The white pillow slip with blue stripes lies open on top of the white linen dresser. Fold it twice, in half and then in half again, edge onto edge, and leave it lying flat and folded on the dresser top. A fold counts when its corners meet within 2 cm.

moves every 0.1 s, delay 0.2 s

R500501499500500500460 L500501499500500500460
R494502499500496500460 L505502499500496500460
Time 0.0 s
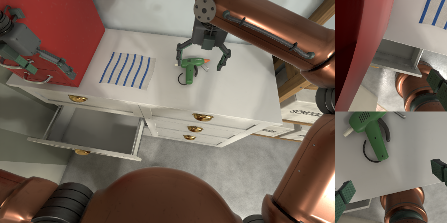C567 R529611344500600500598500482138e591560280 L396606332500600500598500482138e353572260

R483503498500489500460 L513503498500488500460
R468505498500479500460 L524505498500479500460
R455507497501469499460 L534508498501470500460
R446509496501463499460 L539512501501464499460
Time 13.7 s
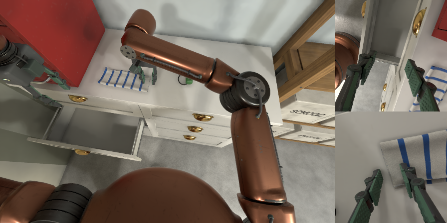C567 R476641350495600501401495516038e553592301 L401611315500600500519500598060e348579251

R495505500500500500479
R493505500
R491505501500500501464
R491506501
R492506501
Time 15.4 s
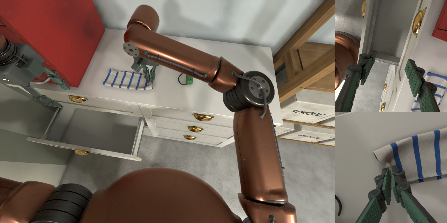C567 R483637349495600502401495516004e559591300 L401611315500600500519500598060e347579251

R504473499502501503500
R483465502504502504500
R468462504505502505500
R456467506505502505500
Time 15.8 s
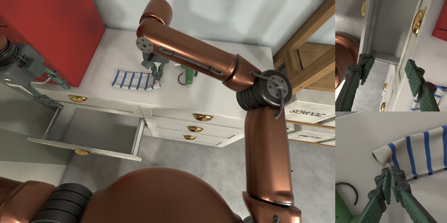C567 R484628349492600504402491517004e563588299 L401611315500600500519500598060e347579251

R449475508505502506500
R445488509505502506500e456489497
R443500509506502506500e460495496
R446515508506502506500
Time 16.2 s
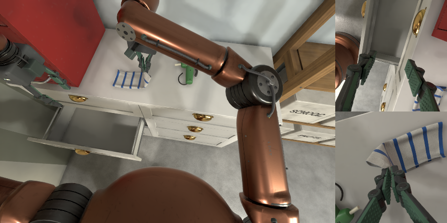C567 R468620352486599509403485518004e550583299 L401611315500600500519500598060e348579251

R450527507506502506500
R460532506506502506500
R471530505505502506500
R483521502504502505500
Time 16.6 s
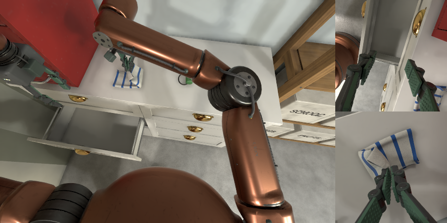C567 R453626354481597515404479519004e539585298 L401611315500600500519500598060e348579251

hold
hold
R500502500
hold
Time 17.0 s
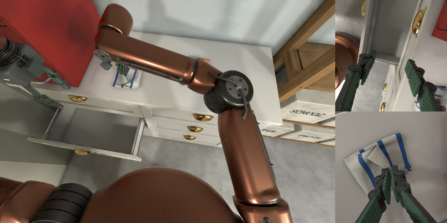C567 R449631355478596519406474520004e540589299 L401611315500600500519500598060e348579251

hold
R493509500500495500500
R486516501500491500500
R482520502500491500500
R483518502501495500516
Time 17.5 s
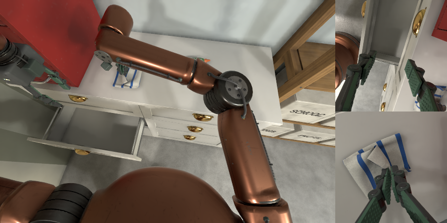C567 R446634356477596517405474515004e538591299 L401611315500600500519500598060e348579251

R488511501
R491505500
R491499500
R489496500500500500500
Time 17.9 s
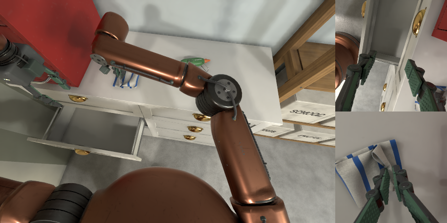C567 R442637356476596517404474512017e533593298 L401611315500600500519500598060e348579251

R485497501
R482500501
R479502502
R478502502
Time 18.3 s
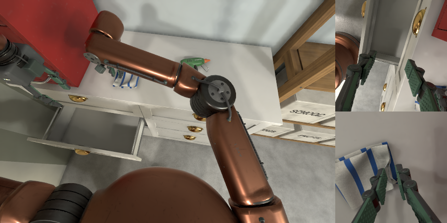C567 R437637357476596517404474512020e527592297 L401611315500600500519500598060e348579251

R482495501
R488488500
R495489500
hold
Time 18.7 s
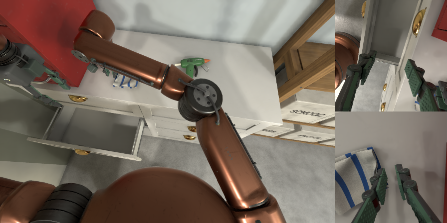C567 R432635357477596517404475512020e518591293 L401611315500600500519500598060e348579251

R500498500
hold
hold
hold
R505498498496514501540e501493499
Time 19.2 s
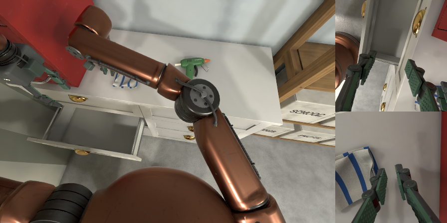C567 R431633357476596517404474512020e517589293 L401611315500600500519500598060e348579251

R509496497492528502540e501491499
R513494496489539502540e500490498
R515494496487543502536e499492497
R515495496487545502500e500492497
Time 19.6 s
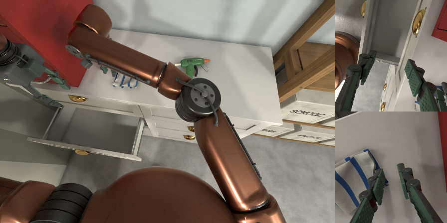C567 R434632357479597515413475542040e517588293 L401611315500600500519500598060e348579251

R515496496487546503500
R516498496487546503500
R516500496486546503500
R515504496486546502500
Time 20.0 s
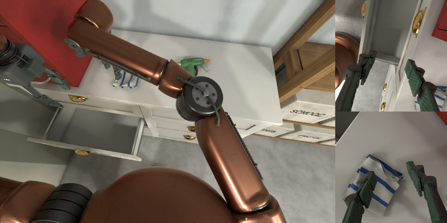C567 R438631355482598512441480579064e518586293 L401611315500600500519500598060e348579251

R513507497486545502500
R510510497487543502500e504501501
R507512498489538502500
R501514499493526501500
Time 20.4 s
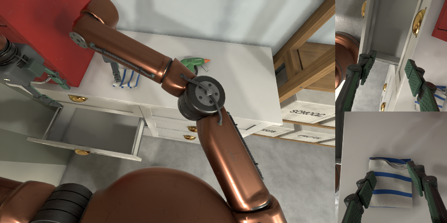C567 R442632354483598505489493599064e520587293 L401611315500600500519500598060e348579251

R496516500496514501500
R489515500
R486513501
R485510501
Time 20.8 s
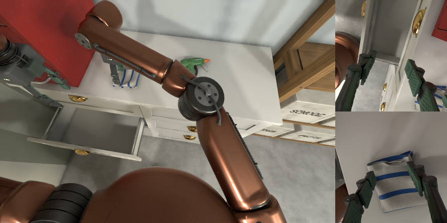C567 R442637355483598502512500599064e518589293 L401611315500600500519500598060e348579251

R487509501
R492507500
R496505500
hold
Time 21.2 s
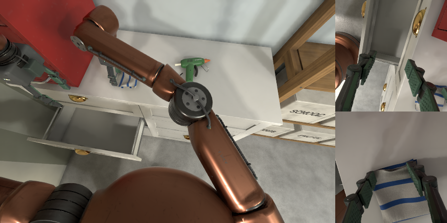C567 R437640355482598502512500599064e511590290 L401611315500600500519500598060e348579251

hold
hold
R500494499
R502485499
R510476495500500499500
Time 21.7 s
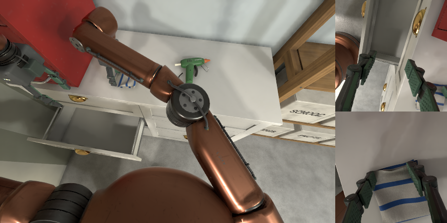C567 R437640355483598502512500599064e510590290 L401611315500600500519500598060e348579251

R521470491500500498500
R536467486500500496500e549480516
R548467482499500496500
R555469479499500495500
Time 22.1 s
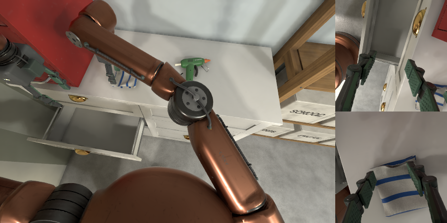C567 R440632353484599503512499599064e518586292 L401611315500600500519500598060e348579251

R559472478498500495500
R560474478498500495500
R561475478498500495500e558477502
R562476477498500494500e558470495
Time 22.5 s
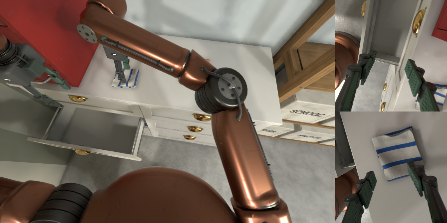C567 R460621346490599502512499599064e539581297 L401612315500600500519500598060e348579251

R563477477498500494500e556459488
R562478477498500494500e555464485
R560480478498500495500e550466483
R551484481498500495500e541471483 Le501498500
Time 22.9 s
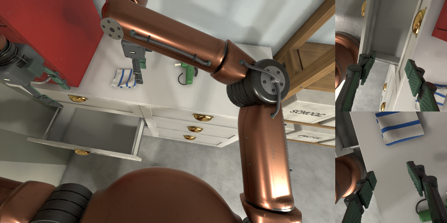C567 R480613338495600502512499599064e558571295 L401611315500600500519500598060e348579251

R540488485e531478485
R524493490e518486490
R512497495
hold
